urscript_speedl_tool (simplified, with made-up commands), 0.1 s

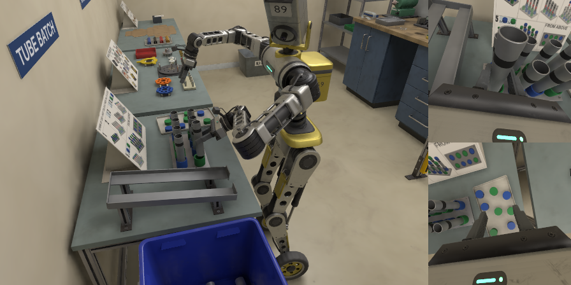R -196 598 1514, -41 91 -9, -20 0 98, 56. L -93 696 1078, -88 48 -7, -6 5 100, 35. Base. Camera 1665, -2 55 83, 100 4 0

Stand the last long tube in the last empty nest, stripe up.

right: speedl(in_tool([0.000, 0.000, 0.000, 0.00, 0.00, 0.00]), a=5)
right: rq_move(125)
left: speedl(in_tool([-0.005, 0.013, 0.006, 0.06, 0.15, -0.19]), a=5)
left: rq_move(252)
set_base([0.000, 0.000, 0.00])
